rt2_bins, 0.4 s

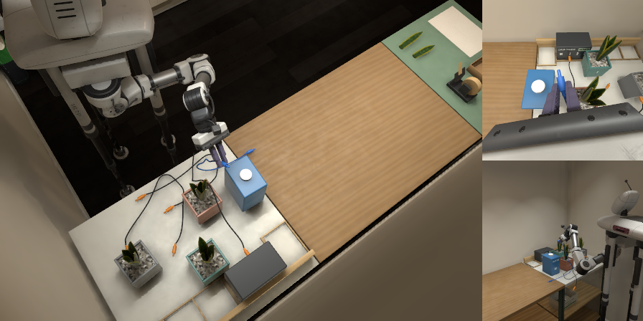R 599 308 297, 70 15 -69, 40 -90 20, 13. Base. Camera 1112 162 1465, -39 16 -91, 31 95 4

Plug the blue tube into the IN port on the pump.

0 131 129 125 126 129 125 255 128 128 128
